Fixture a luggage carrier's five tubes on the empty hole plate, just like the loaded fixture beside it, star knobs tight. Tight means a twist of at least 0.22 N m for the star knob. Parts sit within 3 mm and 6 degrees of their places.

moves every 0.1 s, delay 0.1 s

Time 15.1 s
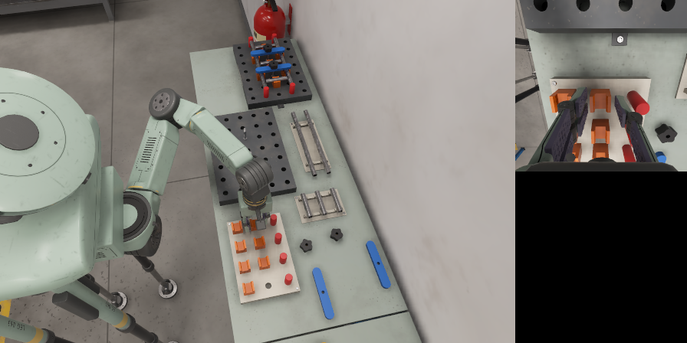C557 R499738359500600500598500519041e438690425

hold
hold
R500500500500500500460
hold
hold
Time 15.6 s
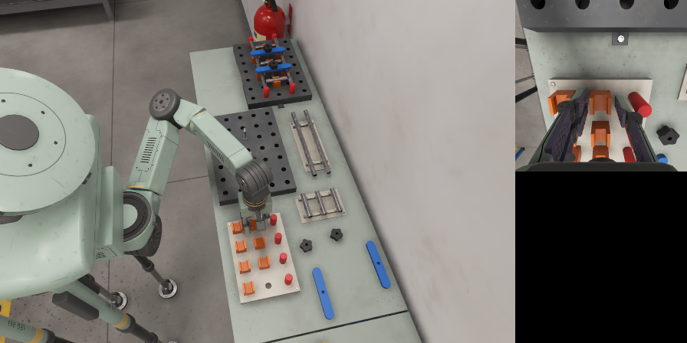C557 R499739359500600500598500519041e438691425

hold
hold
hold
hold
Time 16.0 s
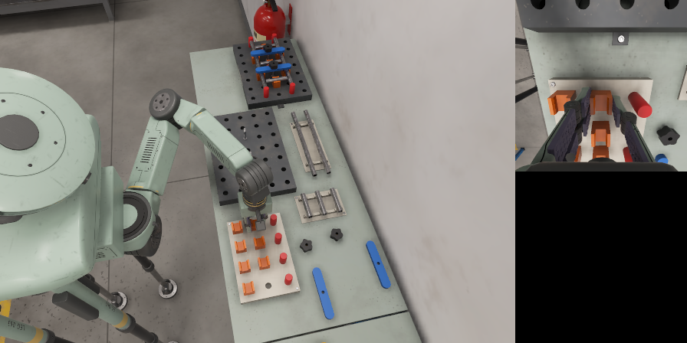C557 R498739359500600500598500519029e438691425

hold
hold
hold
R500494500
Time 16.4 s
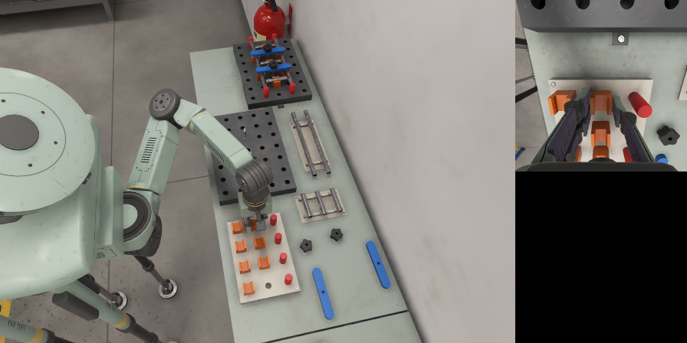C557 R498739359500600500598500519029e438691425

R500487500
R500480501500499500500
R500476504500498500500
R498475515500493500500
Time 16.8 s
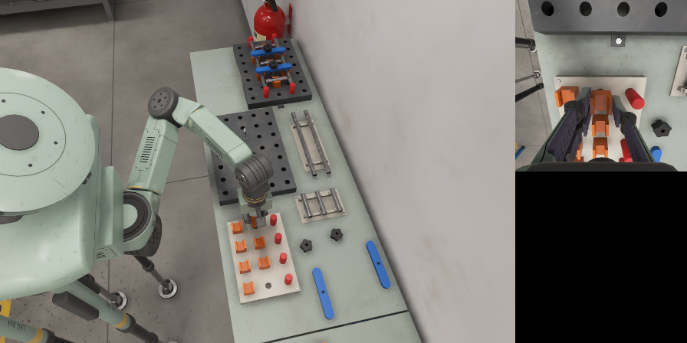C557 R499732359500600500598500520029e438688425

R496476528500487500500
R495478540500482501500
R494480547500477501500
R494483549501476500500
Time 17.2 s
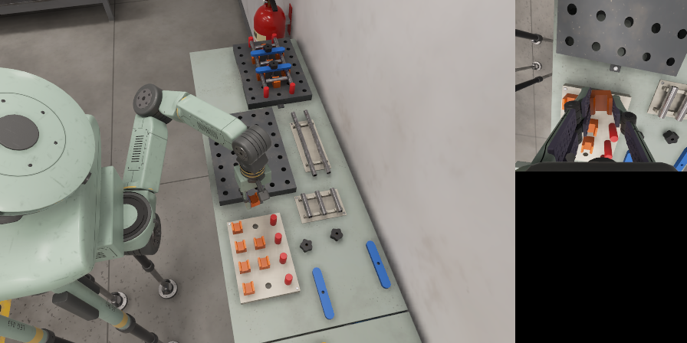C557 R497722373500600499591500541029e428685425

R494485550501476500500
R493487551501475500500
R493489552501475500500
R494490552501476500500
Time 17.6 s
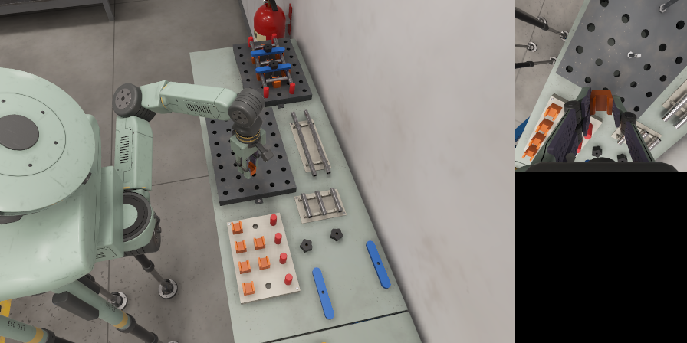C557 R494715398500600500566500575029e412684424

R494492552500476501500
R493494553500475500500
R493496554501475500500e488493495
R493499553501475500500
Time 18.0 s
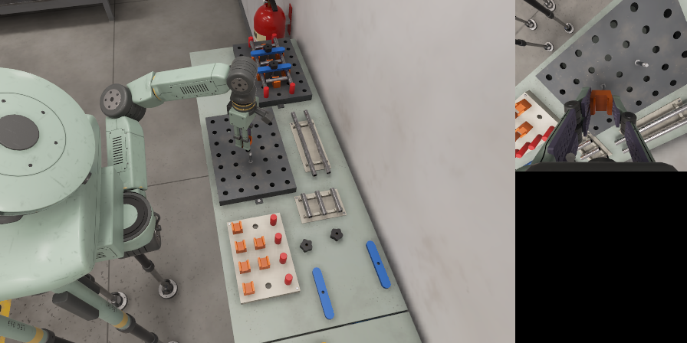C557 R491712419500600499538501592029e407683423

R494502552501475500500
R494507552501476500500
R495513550501476501500
R496522540501479500500
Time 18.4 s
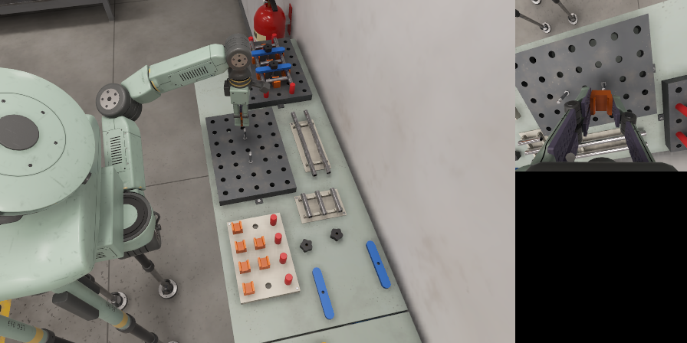C557 R488714441500600499502501600029e404682422

R497528528502483500500
R499527515502490500500
R500524505
R500519501500499500500
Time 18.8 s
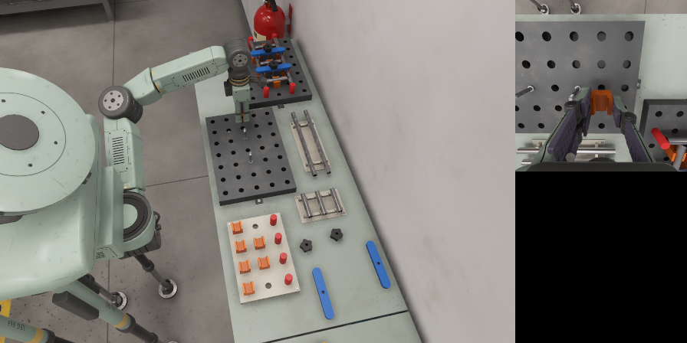C557 R487725452500600500481500598029e404686424

R500512499
R501506499
hold
hold
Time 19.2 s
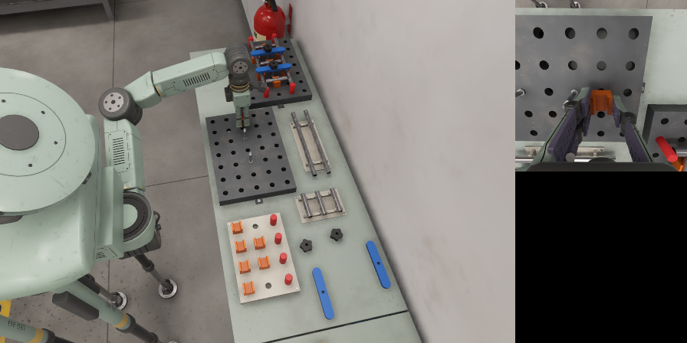C557 R487730452500600500480500598029e403688424

hold
R500501500
R500503500
R500505500
R500506500
R500506500
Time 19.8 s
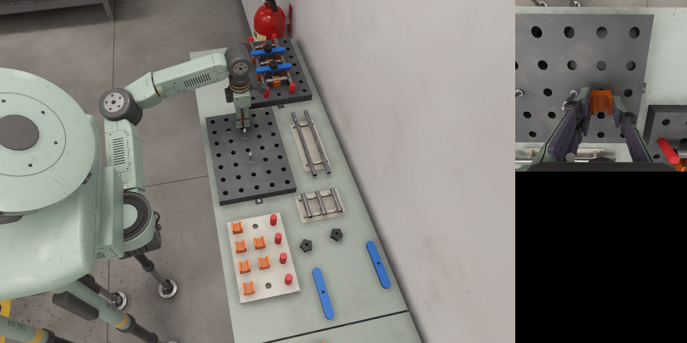C557 R487731452500600500480500598029e403689425

R500506500
R500505500
R500505500
R500505500
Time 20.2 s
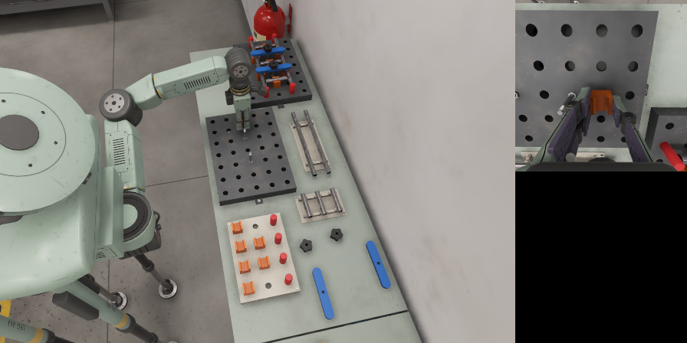C557 R487734452500600500480500598029e402691425

R500505500
R500504500
R500502500
hold
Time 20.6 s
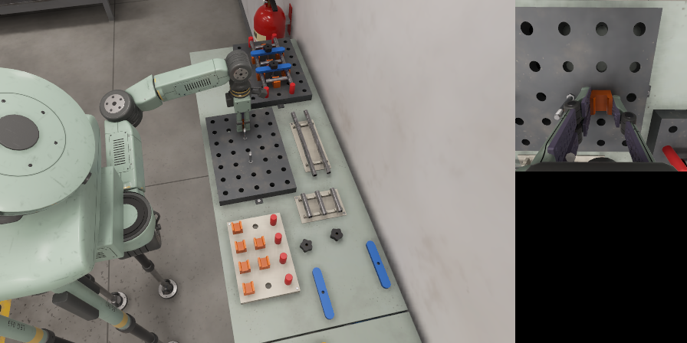C557 R487736452500600500480500598029e402691425

hold
R500501500500500500512
hold
hold
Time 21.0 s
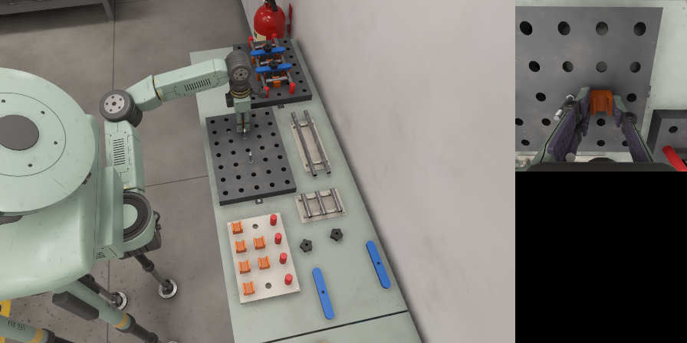C557 R487736452500600500480500598033e402691425

hold
hold
hold
R500494500
R500486500
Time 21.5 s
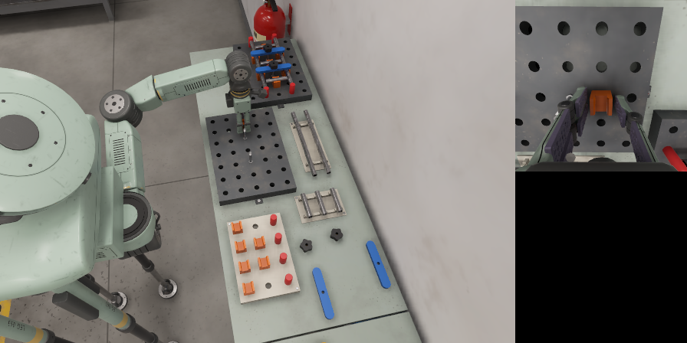C557 R487736452500600500480500598041e402691425

R500476500
R500468498500502500500
R500465489500508500500
R500466478500514500500
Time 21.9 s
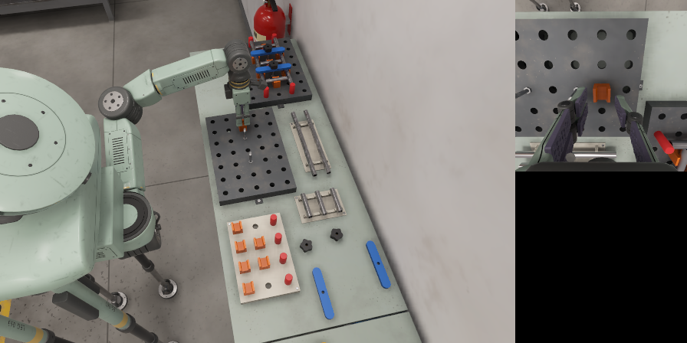C557 R487724451500600500483500599041e403687424

R499474465500519500500
R499482455500522500500
R499490450500523501500
R499495448499524501500
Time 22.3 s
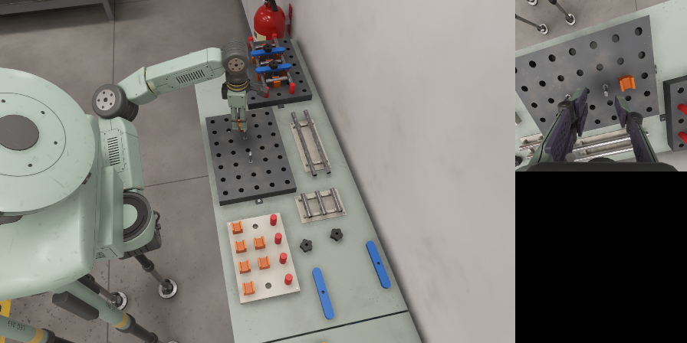C557 R487713431500600501517499598041e401682422

R499500447499524500500
R499503447499524500500
R499505447499524500500
R499507448499524500500
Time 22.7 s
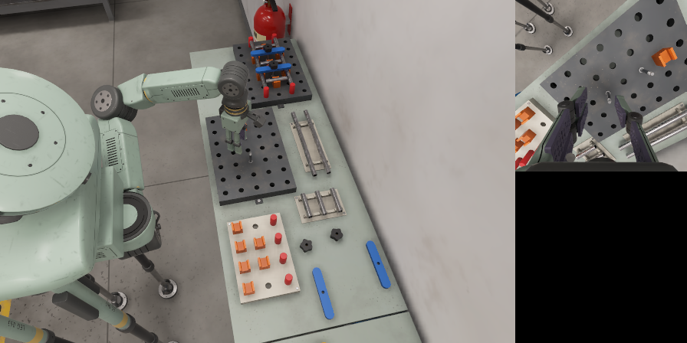C557 R486714408500600501552499586041e402683422

R499509448499524500500
R499510448499524501500
R499512448499524501500
R500513448499524500500
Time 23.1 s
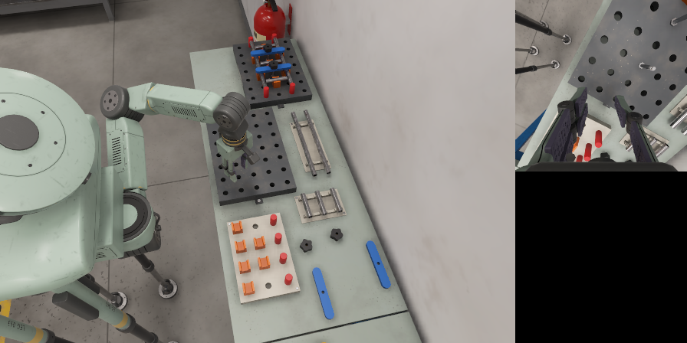C557 R485718386500600501579499561041e409685424

R500514449498524500500
R499516449498524500500
R499516456499520500500e529500501
R499515464499517500500e526499499
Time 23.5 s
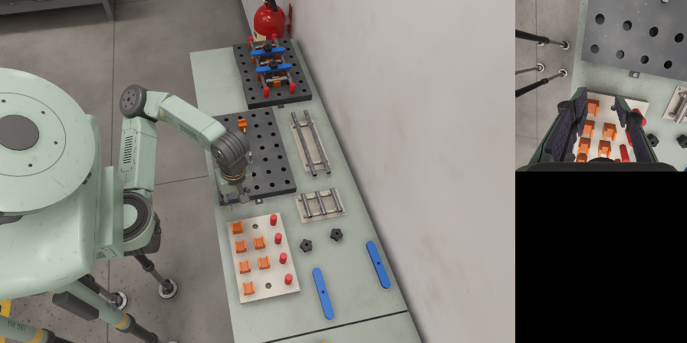C557 R485725365500600501595499531041e421685425

R500514473499512500500
R500514481499506500500
R500512490499502500500
R500510496
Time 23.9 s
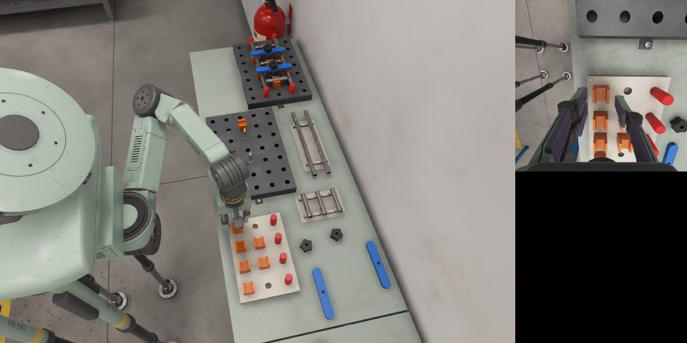C557 R485730356500600501598500520041e428685425

R500506499
hold
hold
R500506501
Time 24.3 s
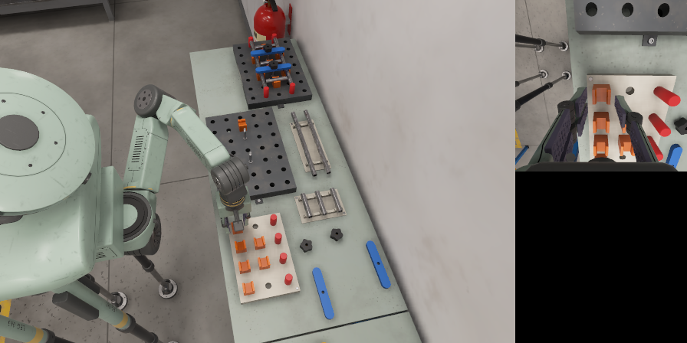C557 R485732356500600500598500520041e429686425

R500511501
R500513501
R500512501
R501509501
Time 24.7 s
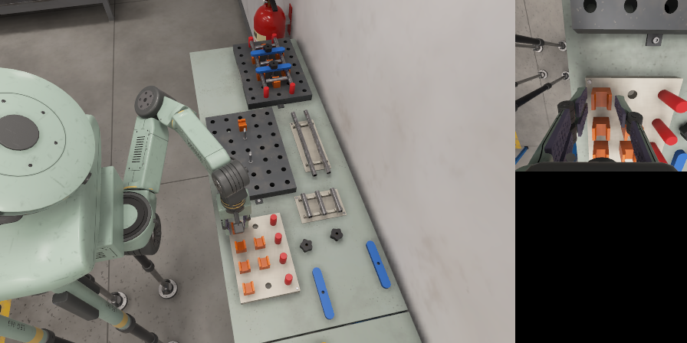C557 R485737356500600500598500520041e428689426

R500505500
R500502500
hold
hold
R500500500500500500460
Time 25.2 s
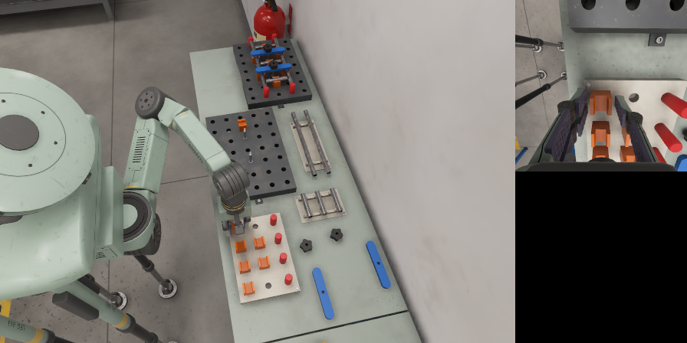C557 R485739356500600500598500520041e428689426

hold
hold
hold
hold
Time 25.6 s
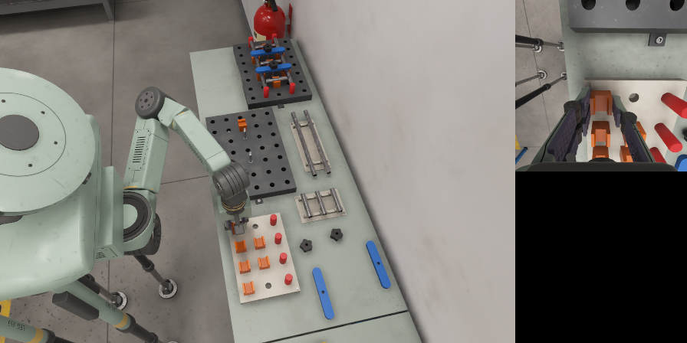C557 R485739356500600500598500520030e428689426

hold
hold
hold
hold
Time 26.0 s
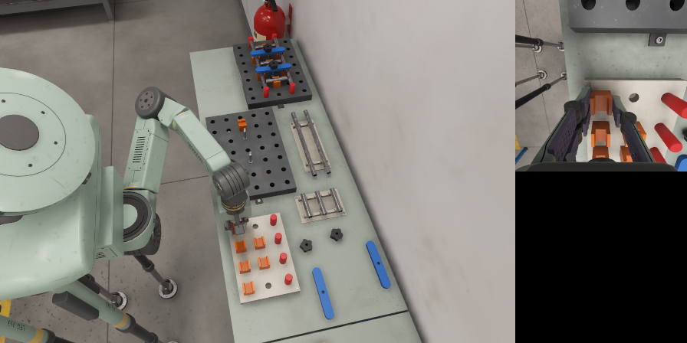C557 R485739356500600500598500520029e428689426

hold
R500494500
R500486500
R500477501
R501470505
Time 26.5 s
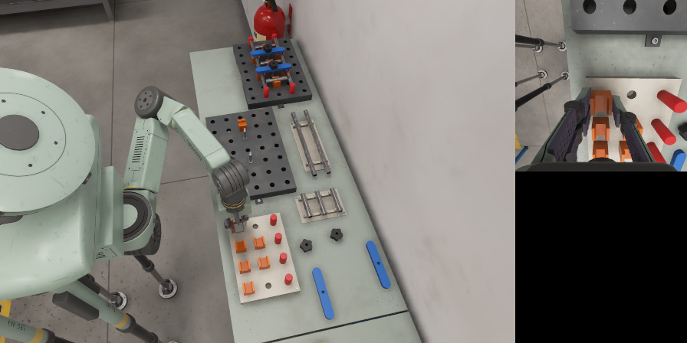C557 R485733356500600500598500520029e428687426

R503468517
R506470530
R508475541e477495499
R509482547e473491497
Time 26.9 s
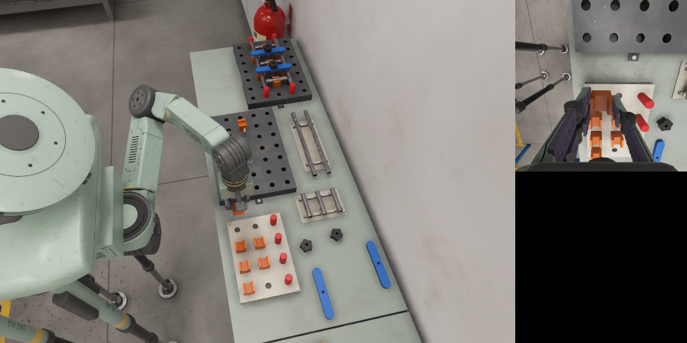C557 R487721366500600499598500520029e425686425

R510487550e478497498
R510491553e479494496
R510495552e483495497
R510496552e490499499
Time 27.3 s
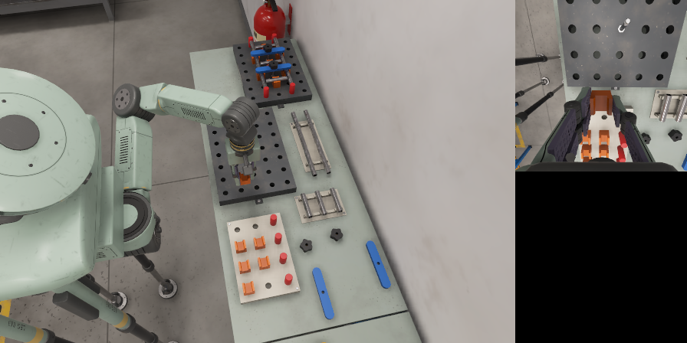C557 R491716388500600499598501520029e414684424

R511499553e491493496
R511502552e494494497
R510503553
R510506553
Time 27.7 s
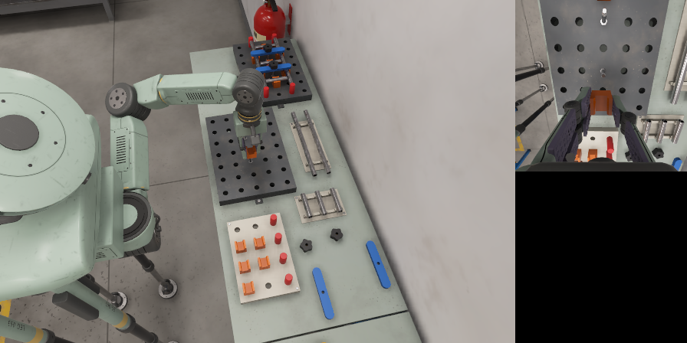C557 R496715414500600499598500520029e411683424

R511510552
R511514550
R509517542e507505502
R507520535e503497499
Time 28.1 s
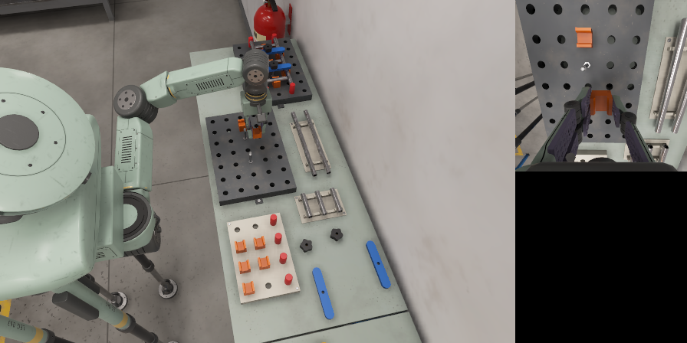C557 R500721435500600499598501520029e415687426

R505520523e500497499
R503519513e500505502
R502517506
R501512502
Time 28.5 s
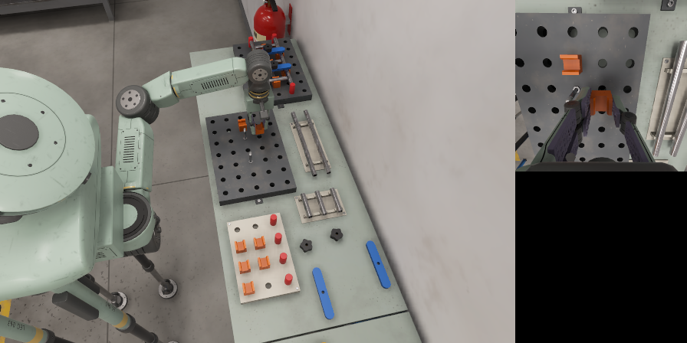C557 R502728442500600499598500520029e415687426

R500506500
hold
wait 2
R500501500
R501502501
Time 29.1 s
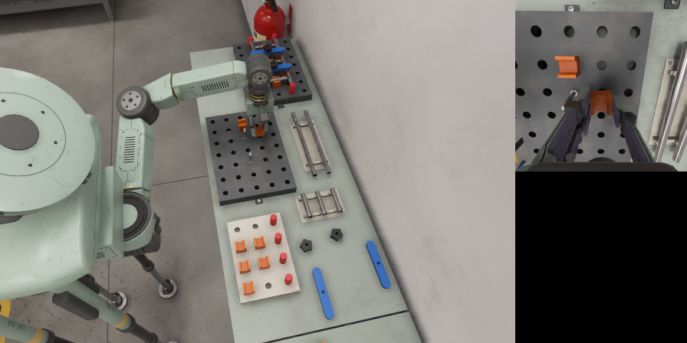C557 R502731442500600500598500520029e415689426

R501503501
R500504500
R500505500
R500505500
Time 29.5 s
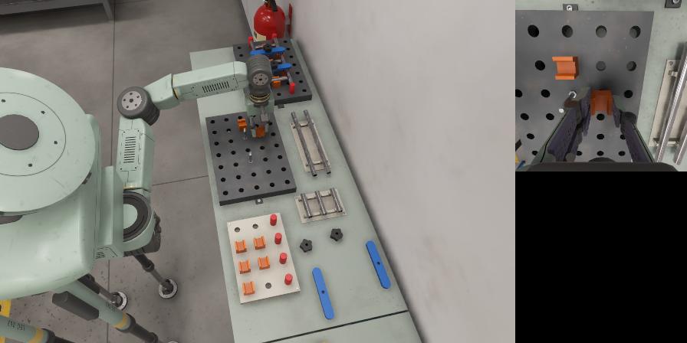C557 R502732442500600500598500520029e415690427

R500505500
R500506500
R500506500
R500504500
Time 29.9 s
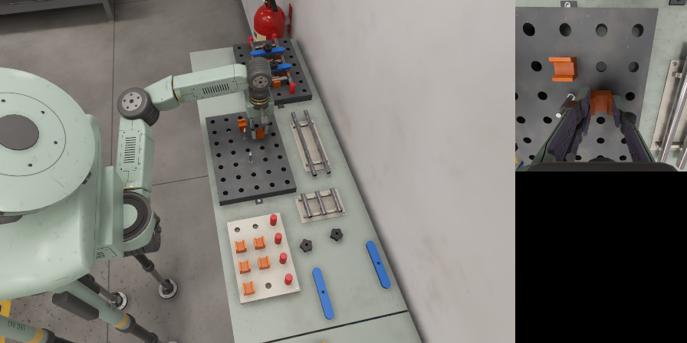C557 R502735442500600500598500520029e414691427

R500502500
hold
hold
R500501500500500500512
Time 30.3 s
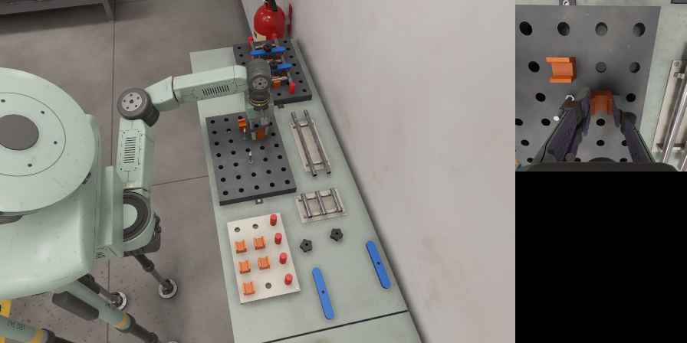C557 R502736442500600500598500520029e414692427

hold
hold
hold
hold
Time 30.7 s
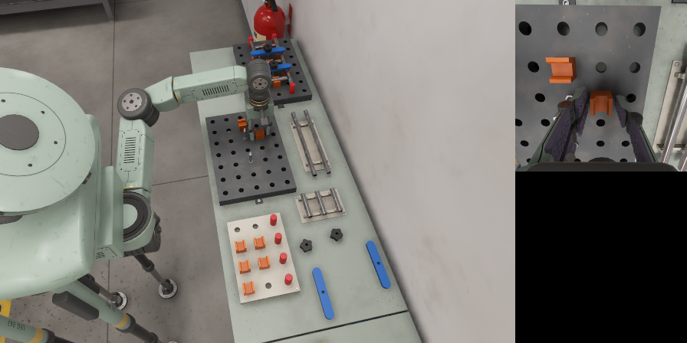C557 R502736442500600500598500520041e414692427

hold
R500494500
R500487500
R500477500
R500470498
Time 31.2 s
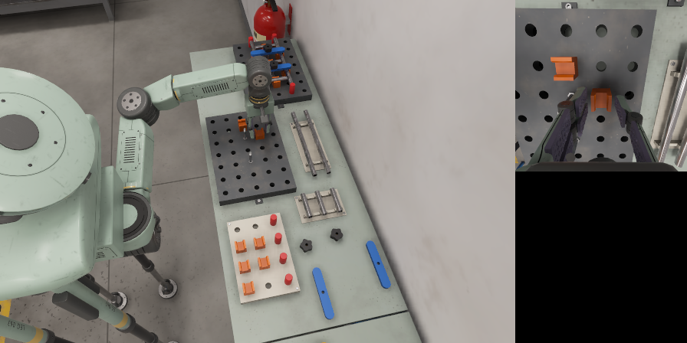C557 R502732442500600500598500520041e414690427

R500470488
R500475476
R500481463
R500487454
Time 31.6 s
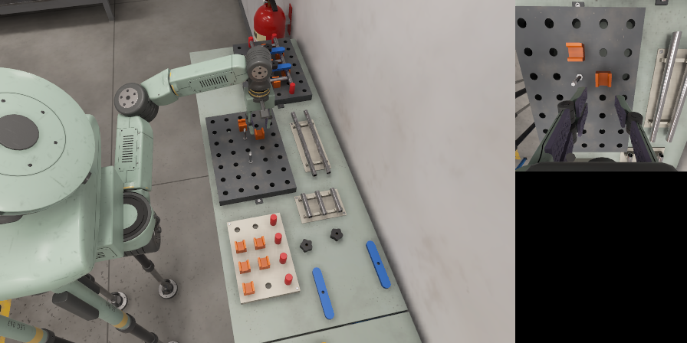C557 R502719432500600500598500520041e415683424

R499493449
R499497447
R500499446
R500501446e509500500
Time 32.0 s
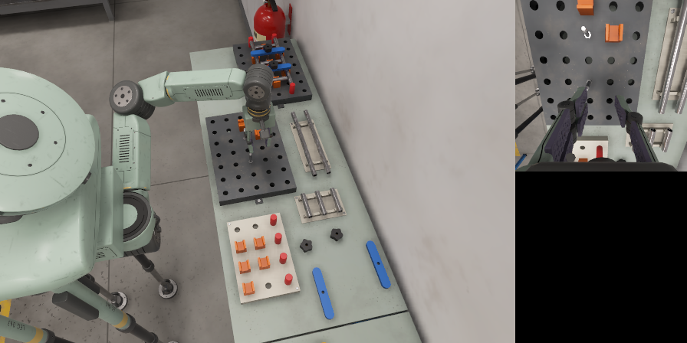C557 R502717409500600501598499520041e415679422

R500503447e514505503
R500505448
R500506446
R500507446
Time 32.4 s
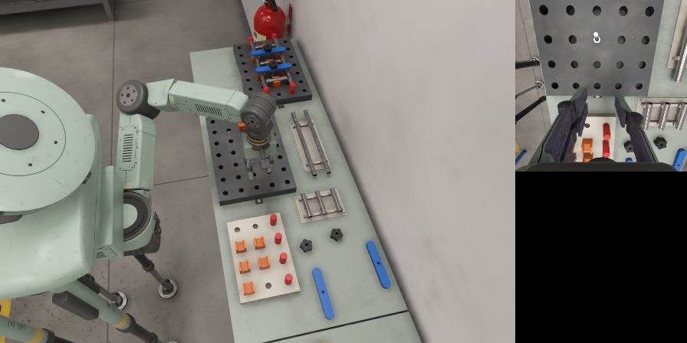C557 R501719386500600501598499520041e421678422

R501508446
R501509447e531502498
R500510448e536507499
R500512450e540511499
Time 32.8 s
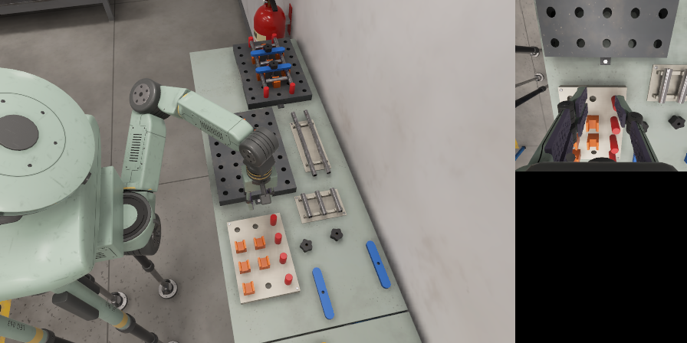C557 R501723363500600501598500520041e433677421

R500512456e537507495
R500512462e530502493
R500512473e525506495
R500511481e523514498
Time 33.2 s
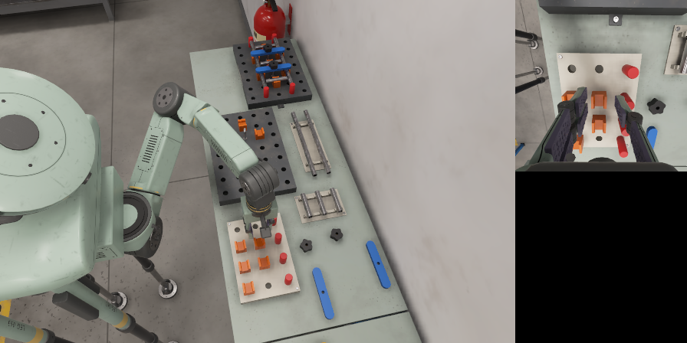C557 R501727348500600501598500520041e445678419

R500512489e515514500
R500510497
R500505500
R500502500
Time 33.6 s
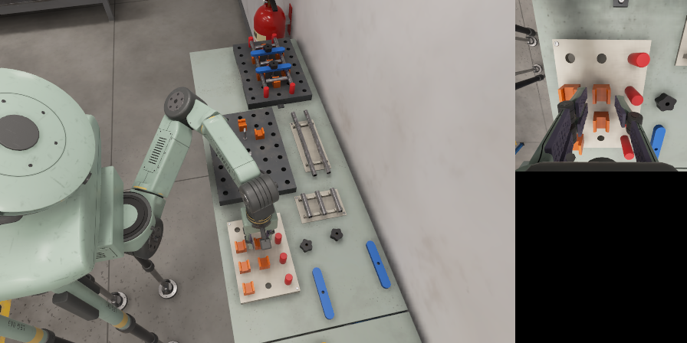C557 R501732344500600500598500520041e451683418

hold
hold
R500506501
R501512501
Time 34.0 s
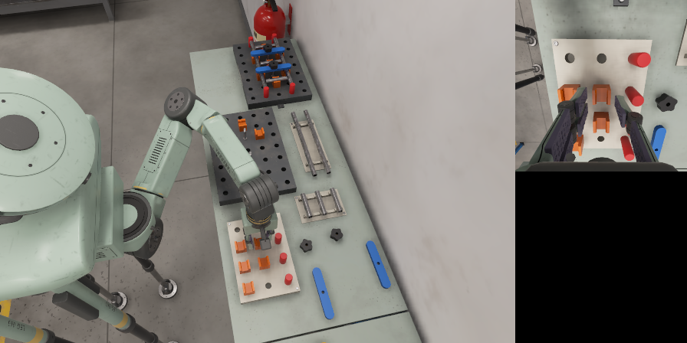C557 R501733344500600500598500520041e451683419

R501513500
R500512500
R500509500
R500505500
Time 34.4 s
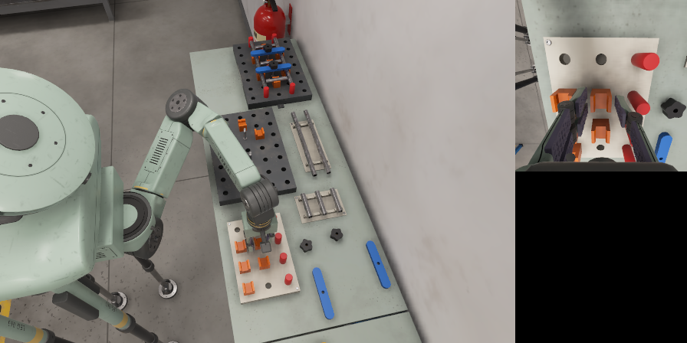C557 R501738344500600500598500520041e452685419

R500502500
hold
hold
R500500500500500500460
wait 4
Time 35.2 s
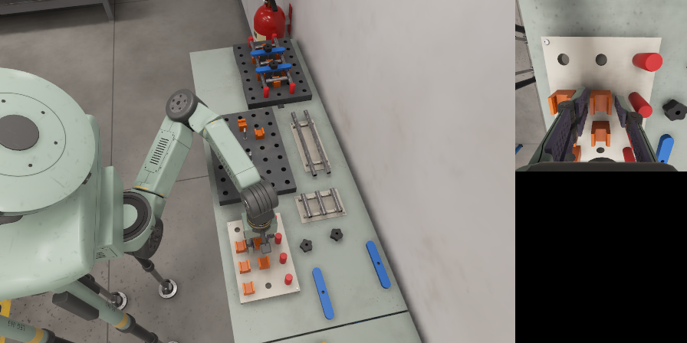C557 R501739344500600500598500520041e452686420

hold
hold
hold
hold
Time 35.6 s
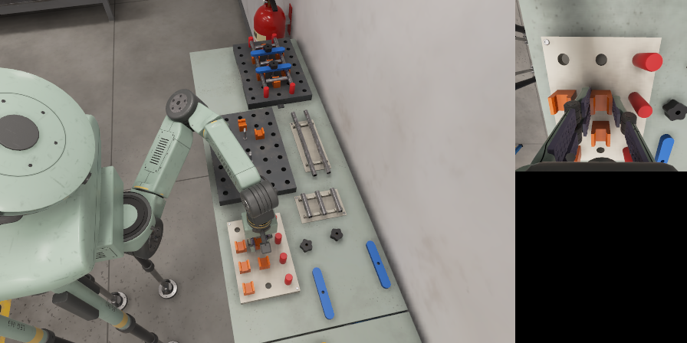C557 R501739344500600500598500520030e452686420

hold
hold
hold
R500493500
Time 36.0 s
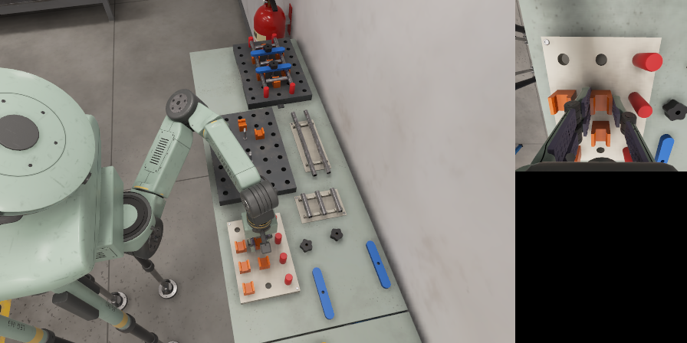C557 R501739344500600500598500520029e452686420

R500486501
R500478502
R498474506
R495475519
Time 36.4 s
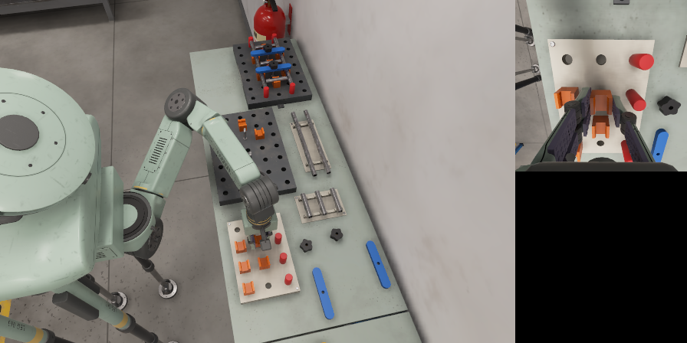C557 R501732345501600500598499520029e450683419

R491479533
R488484545
R487490551e454507512
R487494553e449500507
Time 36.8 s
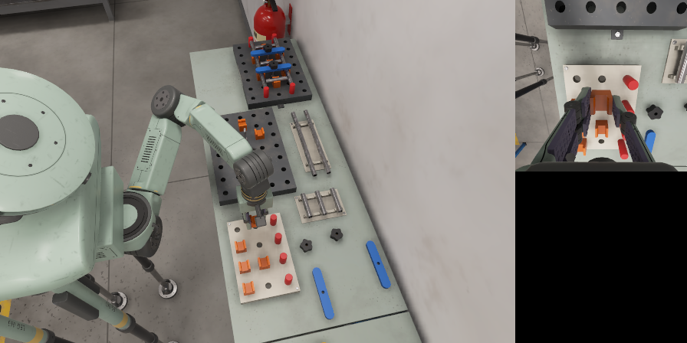C557 R497723360501600499598499520029e434686425

R486495554e448497503
R486497554e451498500
R486499555e454497496
R486501554e459498494
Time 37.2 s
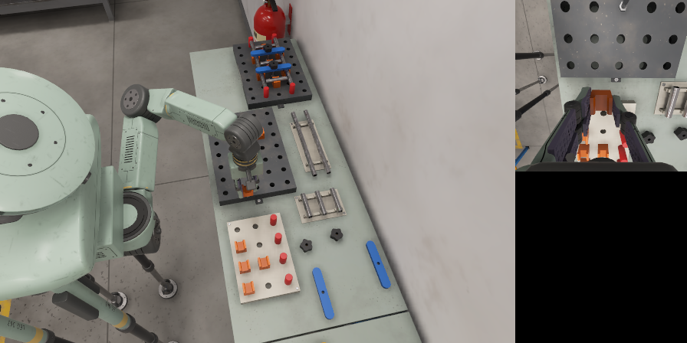C557 R492721381500600499598500520029e417686425

R486501553e466502495
R486502554e469498493
R486504555e473499493
R486505554e479503495
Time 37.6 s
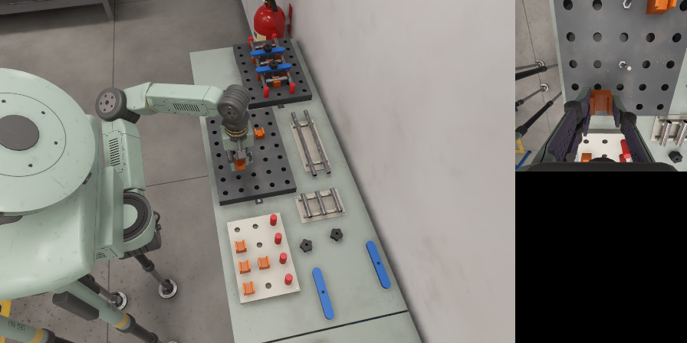C557 R485722408500600499598500520029e397686422

R487507551e482497493
R488508546e487496494
R490508539e492502498
R493509530
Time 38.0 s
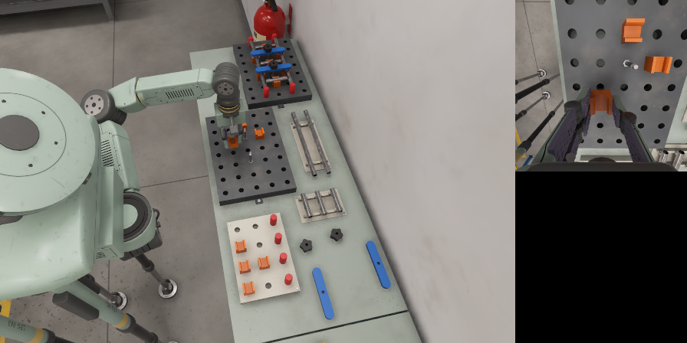C557 R480725427500600499598500520029e392686420

R495510522
R498511511
R500511504
hold
